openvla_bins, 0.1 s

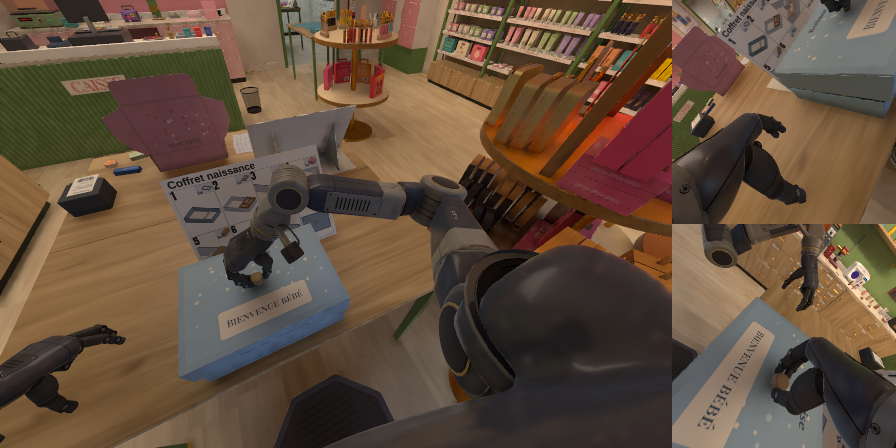R -179 120 500, 0 66 75, -92 29 -26, 18, tips 15 28 124, 24 60 125, 6 61 125, -10 43 56, -22 42 51. L -457 276 423, -1 66 75, -9 75 -65, 91, tips 15 6 124, 24 -100 125, 6 -99 125, -10 -40 66, -22 -39 59. Base. Head -26 49. Camera 615, 0 -66 -75

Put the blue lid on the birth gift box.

128 129 129 128 128 128 9 128 128 128 128 128 128 128 128 128 128 128 128 128 128 128 128 128 128 128 128 128 241 128 128 128 128 128 128 128 128 128 128 128 128 128 128 128 128 128 128 128 128
